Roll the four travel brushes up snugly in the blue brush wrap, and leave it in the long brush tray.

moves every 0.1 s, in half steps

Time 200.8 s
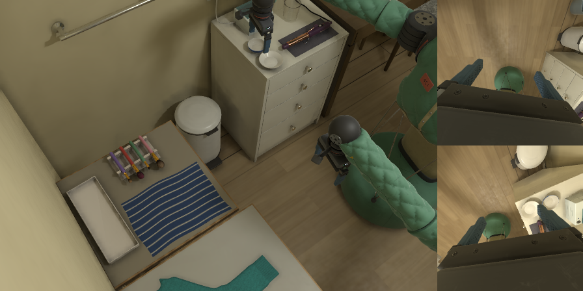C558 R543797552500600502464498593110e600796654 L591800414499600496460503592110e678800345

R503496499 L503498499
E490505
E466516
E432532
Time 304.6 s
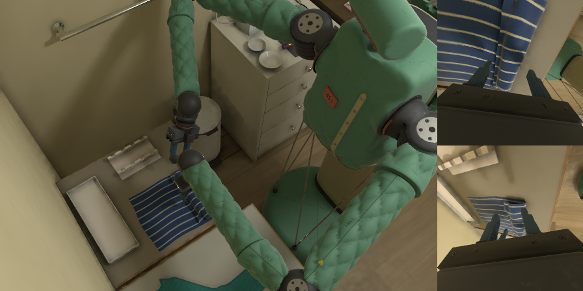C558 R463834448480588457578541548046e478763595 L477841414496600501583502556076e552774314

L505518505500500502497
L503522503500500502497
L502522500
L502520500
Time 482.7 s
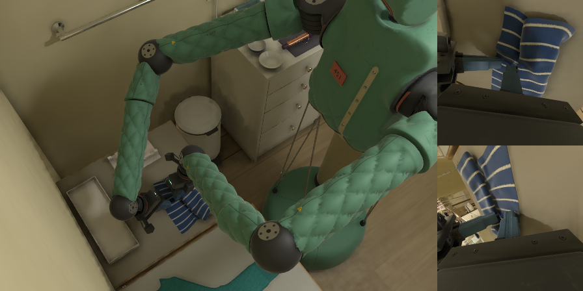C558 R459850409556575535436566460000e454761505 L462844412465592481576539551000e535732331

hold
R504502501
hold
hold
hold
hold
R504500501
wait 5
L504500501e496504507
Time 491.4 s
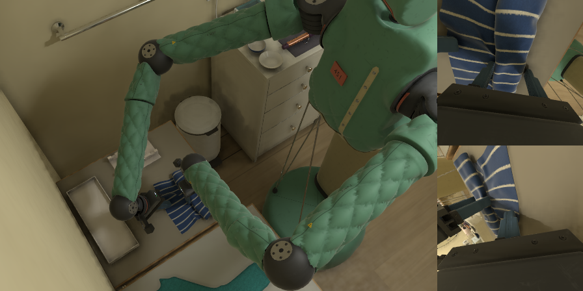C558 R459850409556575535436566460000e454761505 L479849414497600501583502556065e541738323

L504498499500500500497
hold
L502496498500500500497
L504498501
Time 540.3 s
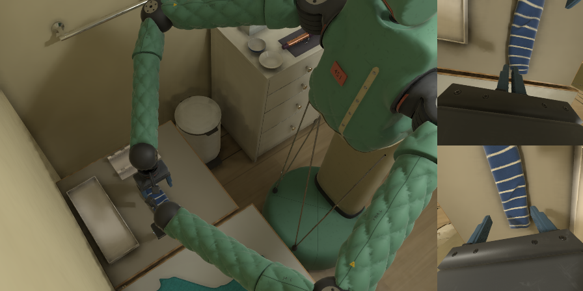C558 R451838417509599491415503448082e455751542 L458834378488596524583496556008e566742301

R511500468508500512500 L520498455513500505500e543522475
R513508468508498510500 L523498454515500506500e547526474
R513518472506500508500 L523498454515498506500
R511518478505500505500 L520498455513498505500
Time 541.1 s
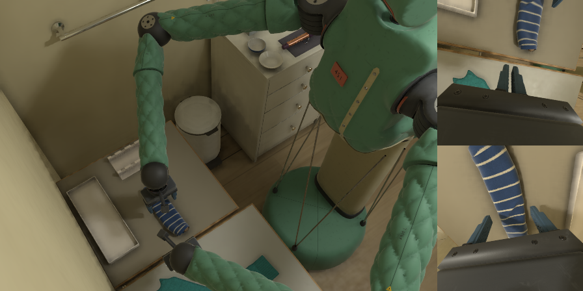C558 R455844407499600500415499448082e453754529 L466835359481589542582491556008e587749289

L502496498502500500500
L502498500
hold
hold
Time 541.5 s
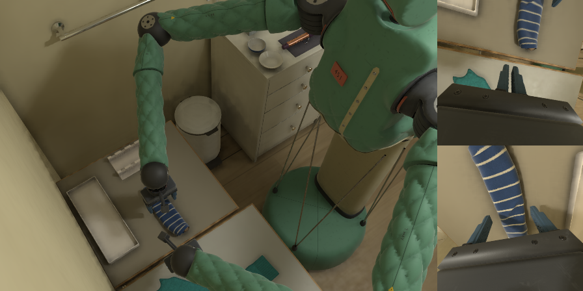C558 R454844407499600499415498448082e453754529 L467835358481588543582491556008e588749289

hold
R504496501 L502496502
hold
hold
hold
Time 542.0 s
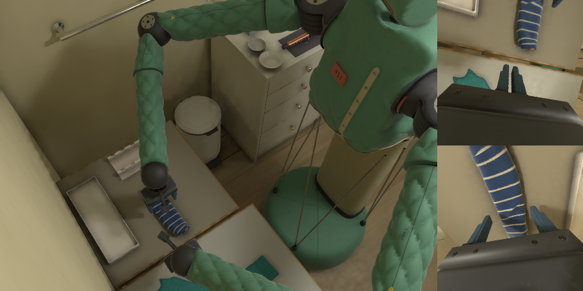C558 R455844407499600499415498448082e453754529 L467834358481588543582491556008e588749289

R502500500
R502502500
R502506500
R500508500
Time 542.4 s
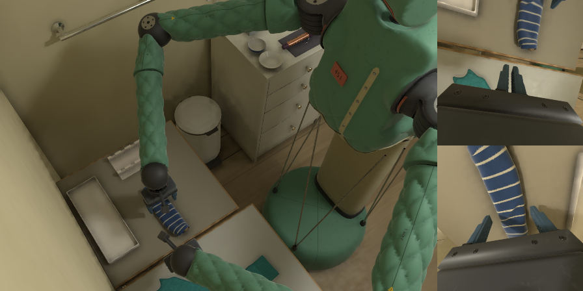C558 R455845407499600499415498448082e453754529 L467834358481588543582491556008e588749289

R500508500
R502508500
R502508500
R500508500
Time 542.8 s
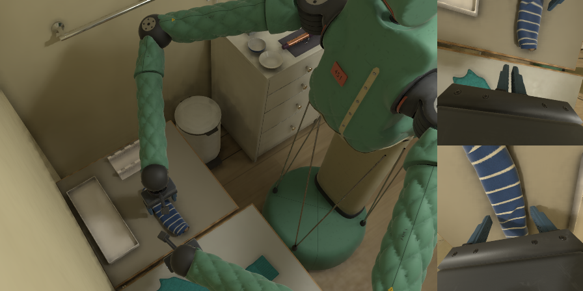C558 R454848407499600499415498448082e453756528 L467835358481588543582491556008e588749289

R500508498
R502508498
R502508500
R502508500
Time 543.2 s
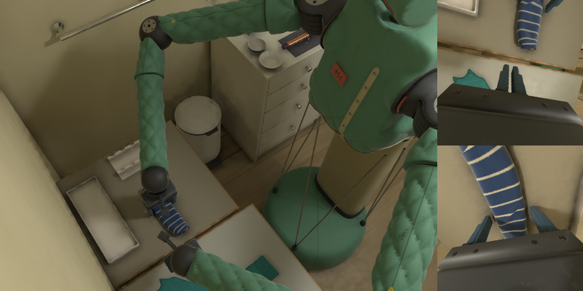C558 R454850407499600499415499448082e454757528 L467835358481588543582491556008e588749289

R502510498
R502508498
R502506500
R502504502
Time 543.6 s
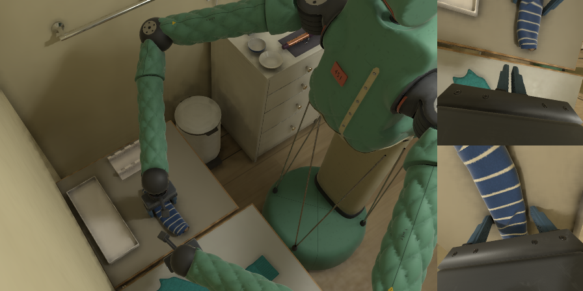C558 R454852407499600499415499448082e454758527 L467835358481588543582491556008e588749289

hold
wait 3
R502496500500500500497
hold
R504498501
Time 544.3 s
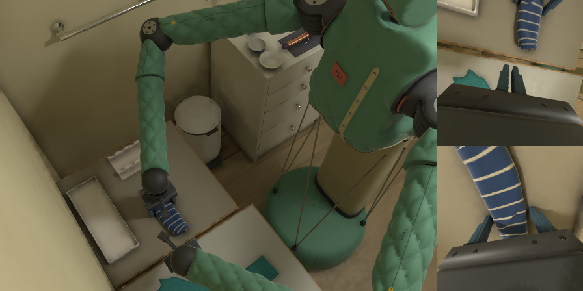C558 R454853407499600499415499448079e454758527 L467835358481588543582491556008e588749289

R504498501500500500497
hold
hold
R502498500500500500497
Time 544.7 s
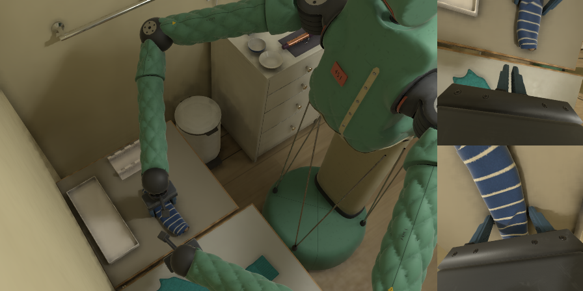C558 R454853407499600499415499448073e454758527 L467834358481588543582491556008e588749289

hold
R502498500500500500497
hold
R502498500500500500497
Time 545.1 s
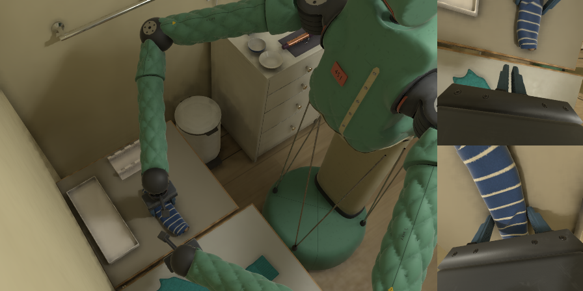C558 R454853407499600499415499448070e454758527 L467834358481588543582491556008e588749289

hold
R502498500500500500497
hold
R502496500500500500497
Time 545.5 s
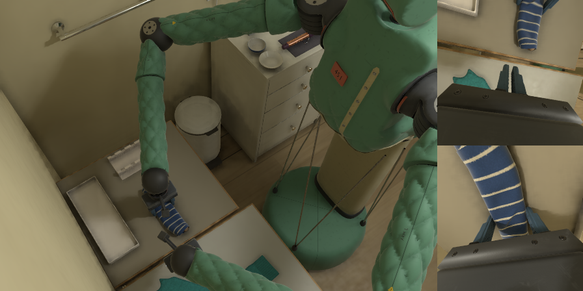C558 R454853407499600499415499448061e454758527 L467835358481588543582491556008e588749289

hold
hold
hold
R502498500500500502497
hold
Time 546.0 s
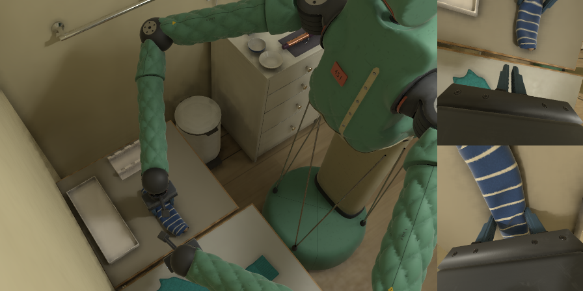C558 R454853407499600499415499448058e454758528 L467835358481588543582491556008e588749289

R503496503500500500497
R505496503
R507496504500500500497
R508498502
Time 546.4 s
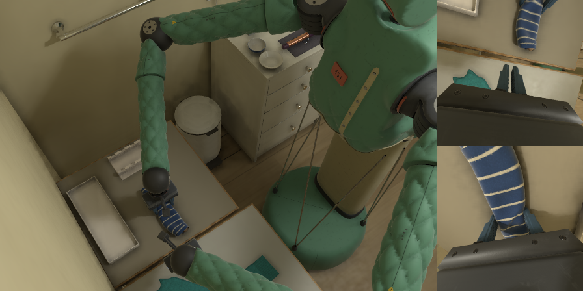C558 R455853407499600499415498448053e454758528 L467835358481588543582491556008e588749289

R508498502500500500497e499500485
R507498504
R505496503
R505496503
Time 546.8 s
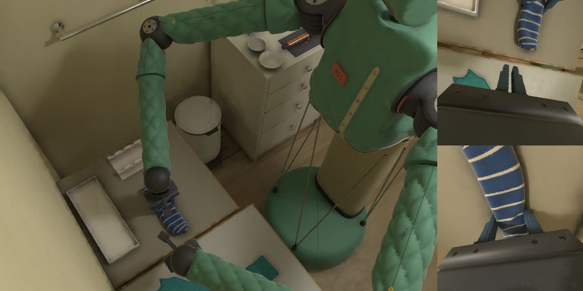C558 R456853408499600499415498448052e454757528 L467835358481588543582491556008e588749289

R505496503
hold
hold
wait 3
R502496500500500500508
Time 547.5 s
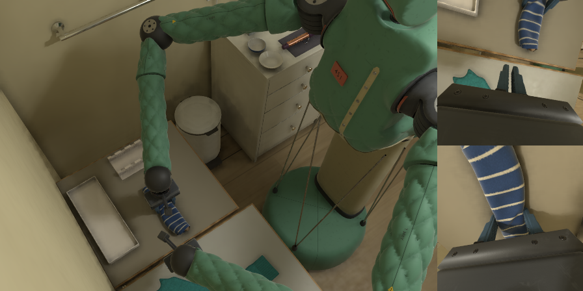C558 R456853408499600499415498448052e454758529 L467834358481588543582491556008e588749289

hold
hold
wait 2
R502496500
R502494500
